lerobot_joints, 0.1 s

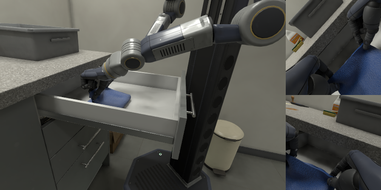R joints -19 -37 -3 83 79 31 -27, 292 -208 818, 45 18 -87, 75 -61 26, 0, tips 15 40 125, 16 53 126, 6 45 63, -10 43 56, -22 41 51. L joints 16 3 -59 66 -142 19 130, 371 -108 821, 21 -19 -96, -46 85 -27, 0, tips 15 -40 125, 16 -56 126, 6 -45 63, -10 -43 55, -22 -42 51. Torso joints 766. Camera 495 419 1067, -49 -77 -41, -85 52 7
{"right_j1.pos": -18.5, "right_j2.pos": -37.0, "right_j3.pos": -2.7, "right_j4.pos": 82.5, "right_j5.pos": 78.7, "right_j6.pos": 31.3, "right_j7.pos": -27.4, "right_grip.pos": 0, "right_thumb_x.pos": 14.7, "right_thumb_y.pos": 40.2, "right_thumb_z.pos": 125.2, "right_index_x.pos": 16.2, "right_index_y.pos": 53.5, "right_index_z.pos": 126.1, "right_middle_x.pos": 6.3, "right_middle_y.pos": 45.3, "right_middle_z.pos": 62.5, "right_ring_x.pos": -10.0, "right_ring_y.pos": 43.2, "right_ring_z.pos": 55.6, "right_little_x.pos": -21.8, "right_little_y.pos": 41.3, "right_little_z.pos": 50.7, "left_j1.pos": 15.8, "left_j2.pos": 2.5, "left_j3.pos": -58.8, "left_j4.pos": 66.4, "left_j5.pos": -141.5, "left_j6.pos": 19.5, "left_j7.pos": 130.3, "left_grip.pos": 0, "left_thumb_x.pos": 14.9, "left_thumb_y.pos": -40.1, "left_thumb_z.pos": 124.8, "left_index_x.pos": 16.1, "left_index_y.pos": -56.3, "left_index_z.pos": 126.2, "left_middle_x.pos": 6.1, "left_middle_y.pos": -44.9, "left_middle_z.pos": 63.1, "left_ring_x.pos": -9.8, "left_ring_y.pos": -42.8, "left_ring_z.pos": 55.5, "left_little_x.pos": -22.0, "left_little_y.pos": -41.8, "left_little_z.pos": 50.5, "t1.pos": 766.0}

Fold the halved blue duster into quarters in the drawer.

{"right_j1.pos": -19.3, "right_j2.pos": -36.3, "right_j3.pos": -2.0, "right_j4.pos": 81.3, "right_j5.pos": 77.8, "right_j6.pos": 31.5, "right_j7.pos": -25.9, "right_grip.pos": 0, "right_thumb_x.pos": 20.6, "right_thumb_y.pos": 83.2, "right_thumb_z.pos": 99.9, "right_index_x.pos": 26.0, "right_index_y.pos": 11.1, "right_index_z.pos": 98.6, "right_middle_x.pos": 6.3, "right_middle_y.pos": 44.6, "right_middle_z.pos": 63.2, "right_ring_x.pos": -9.7, "right_ring_y.pos": 42.8, "right_ring_z.pos": 55.8, "right_little_x.pos": -21.3, "right_little_y.pos": 41.1, "right_little_z.pos": 51.0, "left_j1.pos": 15.7, "left_j2.pos": 3.0, "left_j3.pos": -59.6, "left_j4.pos": 64.8, "left_j5.pos": -137.4, "left_j6.pos": 17.1, "left_j7.pos": 126.6, "left_grip.pos": 0, "left_thumb_x.pos": 20.9, "left_thumb_y.pos": -82.4, "left_thumb_z.pos": 99.6, "left_index_x.pos": 24.7, "left_index_y.pos": -14.7, "left_index_z.pos": 99.5, "left_middle_x.pos": 6.1, "left_middle_y.pos": -44.8, "left_middle_z.pos": 62.8, "left_ring_x.pos": -10.0, "left_ring_y.pos": -42.5, "left_ring_z.pos": 55.8, "left_little_x.pos": -21.6, "left_little_y.pos": -41.8, "left_little_z.pos": 50.5, "t1.pos": 766.0}
